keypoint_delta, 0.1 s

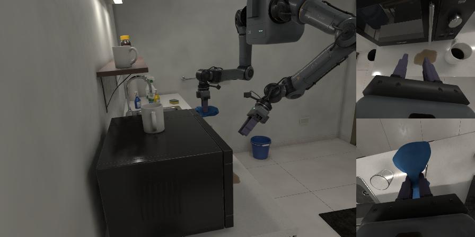R 132 411 1451, 0 100 0, 16 0 -99, 20. L 249 389 980, -66 70 -26, -3 31 95, 40. Base. Camera 1509, -2 30 95, 100 8 0

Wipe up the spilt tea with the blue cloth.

R499500500502499493499500509 L500500501 B496563500
